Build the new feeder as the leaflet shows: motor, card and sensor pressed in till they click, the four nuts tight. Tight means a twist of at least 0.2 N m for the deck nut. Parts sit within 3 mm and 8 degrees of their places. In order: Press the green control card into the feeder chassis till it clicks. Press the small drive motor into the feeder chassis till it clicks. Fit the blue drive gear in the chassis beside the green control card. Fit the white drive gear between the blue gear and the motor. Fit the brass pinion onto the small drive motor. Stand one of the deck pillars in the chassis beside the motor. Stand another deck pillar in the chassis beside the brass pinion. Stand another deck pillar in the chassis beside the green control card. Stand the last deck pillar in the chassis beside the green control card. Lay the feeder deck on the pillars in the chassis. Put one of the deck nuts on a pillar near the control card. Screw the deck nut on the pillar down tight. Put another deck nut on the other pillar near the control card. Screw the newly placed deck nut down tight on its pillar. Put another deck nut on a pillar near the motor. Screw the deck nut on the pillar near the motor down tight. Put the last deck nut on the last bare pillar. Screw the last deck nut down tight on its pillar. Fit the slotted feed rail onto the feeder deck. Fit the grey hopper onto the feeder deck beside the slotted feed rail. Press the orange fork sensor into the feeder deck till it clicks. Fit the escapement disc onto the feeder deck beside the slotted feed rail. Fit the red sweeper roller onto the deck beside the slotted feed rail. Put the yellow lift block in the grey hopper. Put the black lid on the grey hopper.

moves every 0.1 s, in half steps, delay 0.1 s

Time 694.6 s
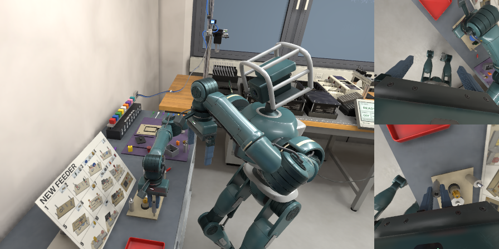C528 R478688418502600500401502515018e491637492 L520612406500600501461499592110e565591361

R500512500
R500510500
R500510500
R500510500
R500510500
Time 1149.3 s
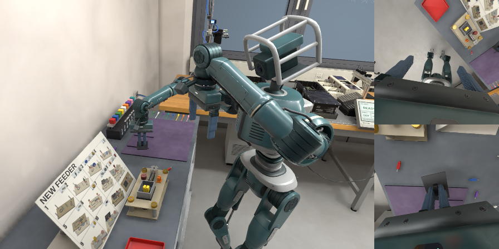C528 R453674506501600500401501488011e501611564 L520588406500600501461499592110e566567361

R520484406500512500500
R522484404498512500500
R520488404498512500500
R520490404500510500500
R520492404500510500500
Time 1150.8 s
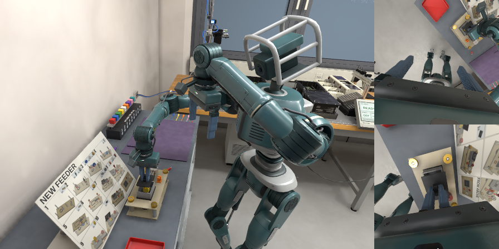C528 R467671435501600500401501516011e487615510 L520588406500600501461499592110e566567361

R502516498
R500508500
R500504500
hold
hold
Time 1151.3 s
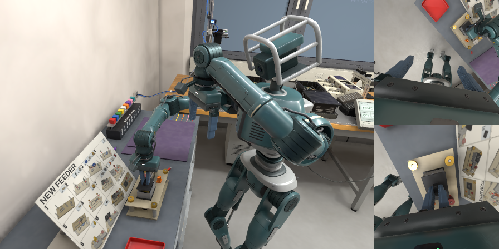C528 R467674435501600499401501516011e487617508 L520588406500600501461499592110e566567361

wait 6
R500500502
R500502502
R502504502
R502504502
R502504502
R500504502
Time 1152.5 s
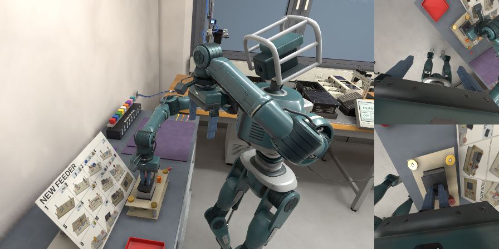C528 R468674435501600499401501516011e487618509 L520588406500600501461499592110e566567361

R500506500
R500506500
R502506500
R500506500
R500506500
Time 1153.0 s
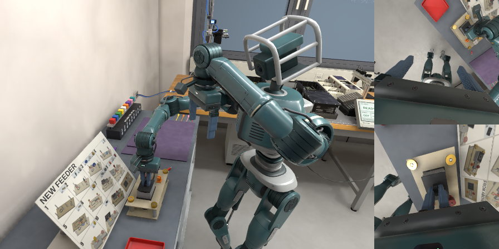C528 R468676435501600499401501516011e488618509 L520588406500600501461499592110e566567361

R500506500
R500510500
R500500500
hold
hold
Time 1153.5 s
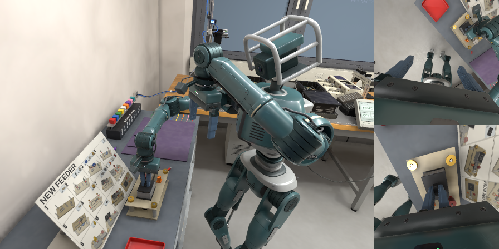C528 R468676435501600499401501516011e488619509 L520588406500600501461499592110e566567361

hold
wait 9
R500500498
R500498498500498500500
hold
R500502500
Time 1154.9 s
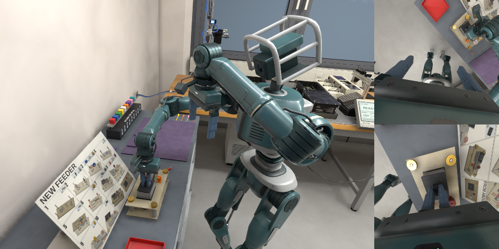C528 R468676435501600499401501515011e488618509 L520588406500600501461499592110e566567361

R500506500
R498506500
R500500500
hold
hold
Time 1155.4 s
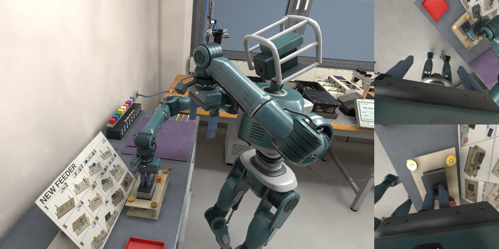C528 R468676435501600499401501515011e488618509 L520588406500600501461499592110e566567361

hold
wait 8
R500504500
R500506500
R500508502502500500500
hold
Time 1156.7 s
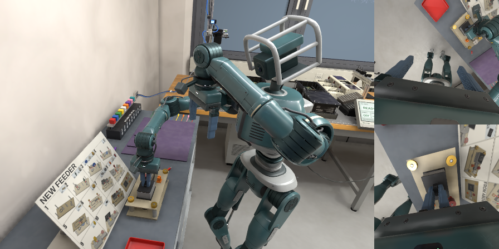C528 R468676435501600499401501515011e488619509 L520588406500600501461499592110e566567361

hold
R500508500
hold
R498508502
hold
R501506504
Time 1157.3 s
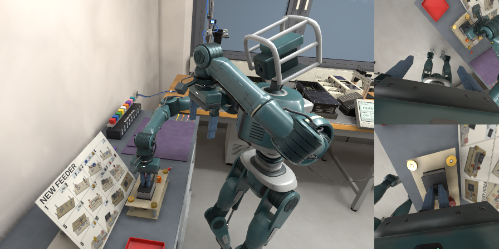C528 R468676435501600499401501515011e488619509 L520588406500600501461499592110e566568361

R501506506
R501508504
R502508502
R504508499
R502508500
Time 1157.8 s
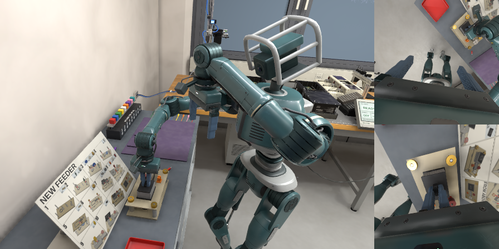C528 R468676435501600499401501515011e488619509 L520588406500600501461499592110e566568361

R502508498
R502508498
R500508498
R498508500
R498506502
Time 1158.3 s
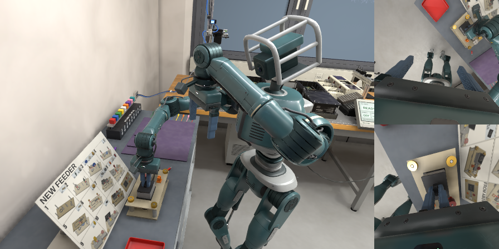C528 R468676435501600499401501515011e488619508 L520588406500600501461499592110e566567361

R497506505
R497508507
R495508507
R497508507
R499506506
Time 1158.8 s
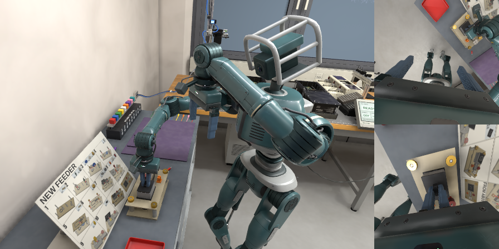C528 R468676435501600499401501515011e488619509 L520588406500600501461499592110e566567361

R499508506
R499508506
R501508506
R503508506
hold
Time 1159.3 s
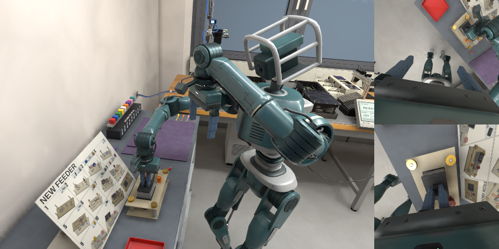C528 R468676435501600499401501515011e488619509 L520588406500600501461499592110e566567361

hold
R500502500500500500500
R500504500
R500506500
R500508500
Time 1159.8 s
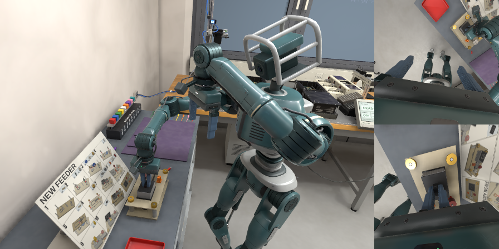C528 R468678436501600500401501515011e488619509 L520588406500600501461499592110e566567361

hold
R500510502
hold
R500508502
R500508502502500500500
hold
R500500500500500500500
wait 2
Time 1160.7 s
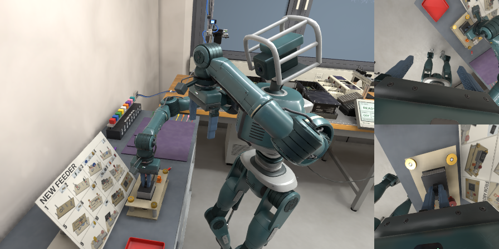C528 R468678436501600500401501515011e488619509 L520589406500600501461499592110e566568361

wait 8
R500500500500500500515
hold
hold
hold
hold
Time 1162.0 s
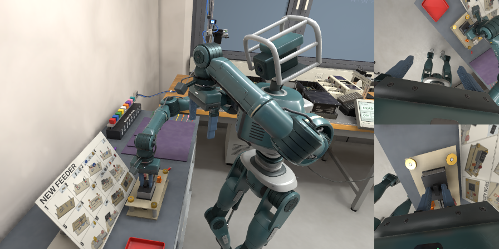C528 R468678436501600500401501515026e488619509 L520588406500600501461499592110e566567361

hold
R500496500
R500486500
R500468500
R498450502
R501440516500500500540
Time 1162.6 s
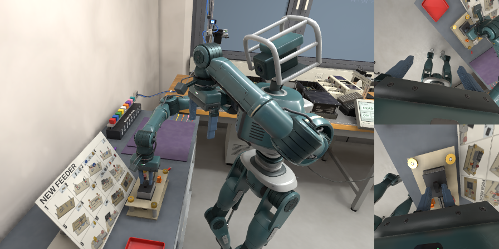C528 R468673436501600500401501515026e487617509 L520588406500600501461499592110e566567361

R505436538500500500540
R510446559500500500540
R513466575500500500540
R512478583502500498540
R513480587502500498540
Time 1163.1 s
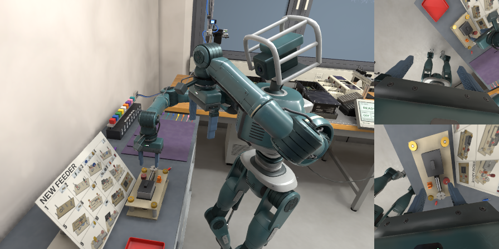C528 R470660450500600500401501515059e486611522 L520588406500600501461499592110e566568361

R515480587500500500540
R515482587500500500538
R513484587
R513482587
R514482583
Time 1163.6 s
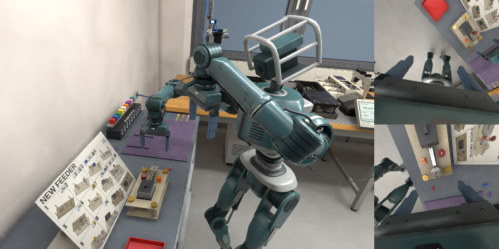C528 R474655473501600499401501515104e490610545 L520588406500600501461499592110e566568361

R515484577
R511486565
R508488551
R506490540
R504494530
